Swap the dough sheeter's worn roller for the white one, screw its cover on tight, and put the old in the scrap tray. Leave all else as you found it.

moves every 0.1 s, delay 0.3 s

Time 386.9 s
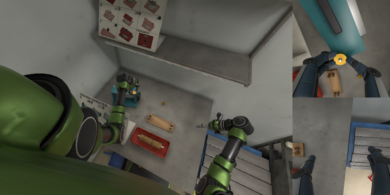C557 R612699314507598516596497472126t500425646i512574647m488574647e571653232 L481701392501600500566499575020t500519644i512481646m488482646e462651293 E526557

L498498501500512500500
hold
Lt500467482i500531486m500524489
hold
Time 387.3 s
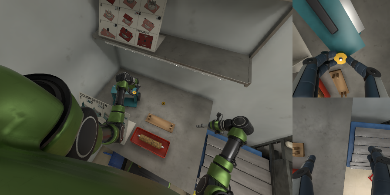C557 R612699314507598516596497472126t500425646i512574647m488574647e571653232 L481701392501600501576499565019t500519644i512480646m488484646e462650294 E526557

hold
Lt500482493i500517494m500512495
Lt500499500i500501500m500500499
Lt500501500i500499500m500499500
L498498501t500502500i500498500m500498500
Lt500503500i500497500m500497500
Lt500508500i500493500m500491500
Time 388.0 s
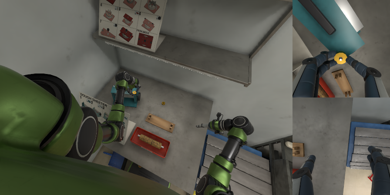C557 R612699314507598516596497472126t500425646i512574647m488574647e571653233 L481701392501600500579499561022t500520645i512479647m488483646e462650296 E526557

Lt500511500i500492500m500488500
Lt500507501i500494500m500489500
Lm500495501
Lm500499500
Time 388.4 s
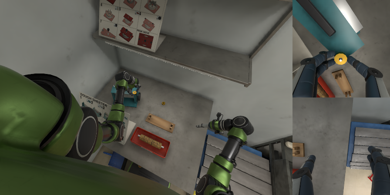C557 R612699314508598516596497472126t500425646i512574647m488574647e571653232 L481701392501600501580499560034t500526645i512474647m488476646e462650296 E526557

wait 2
L500495499
L500490499
L500484499
L501480498
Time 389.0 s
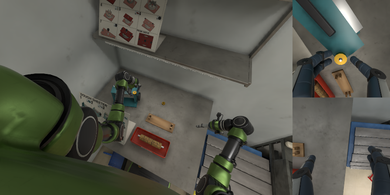C557 R612699314508598516596497472126t500425646i512574647m488574647e571653232 L481701392501600501580499560045t500531646i512470647m488469646e462650296 E526557

L510480497500501500500
L522482496500502500500
L537487494500503500500
L548493492500504500500
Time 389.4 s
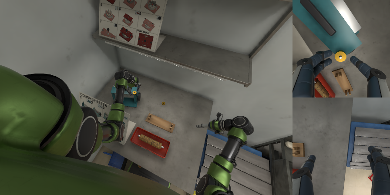C557 R612699314508598516596497472126t500425646i512574647m488574647e571653232 L481696392501600501580499560045t500531646i512470647m488470646e462650296 E526557

L555497491500504500500
L558499491500505500500
L558500491500504500500
L557502492500504500500
